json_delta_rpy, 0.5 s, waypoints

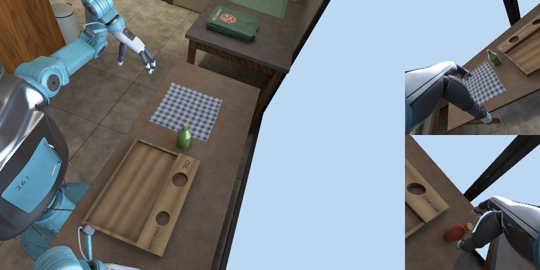R 536 -211 124, 0 0 -100, 100 0 0, 75, tips 15 3 125, 21 93 126, 4 93 125. L 336 424 255, 0 0 -100, -100 0 0, 96, tips 15 12 123, 21 -106 124, 4 -106 125. Base. Camera 618 -215 827, 2 58 -82, 97 18 15

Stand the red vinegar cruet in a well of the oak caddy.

{"right": {"position": {"x": -1.0, "y": 0.9, "z": -48.4}, "grip": 0.69, "thumb": {"thumb_x": 0.0, "thumb_y": 1.4, "thumb_z": -0.1}, "index": {"index_x": 0.0, "index_y": -3.8, "index_z": 0.0}, "middle": {"middle_x": 0.0, "middle_y": -5.0, "middle_z": 0.0}}}
